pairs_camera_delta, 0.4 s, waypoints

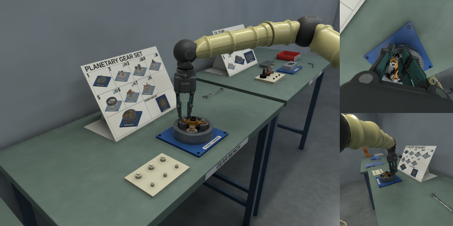R 57 -9 1025, 1 90 44, 100 1 -4, 21. Base. Camera 530, 0 -90 -44

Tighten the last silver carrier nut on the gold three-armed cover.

position x=-22 y=+4 z=-7 rotation rx=-0.2 ry=-42.0 rz=-20.9 grip=-1 | base forward=+0 left=+0 turn_left=+0.0
